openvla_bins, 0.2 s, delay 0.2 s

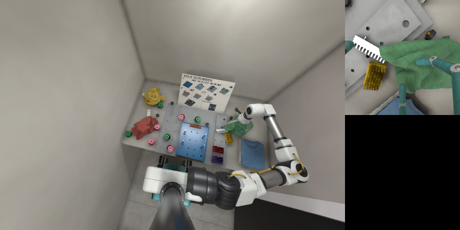R 502 90 1102, 0 41 91, 99 -10 4, 111, tips 0 -110 191, 33 19 199, -33 19 200. Base. Camera 1919, -1 -40 -92

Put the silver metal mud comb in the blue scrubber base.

128 130 134 128 128 128 172 128 123 126 128 128 128 128 128 128 128 128 128
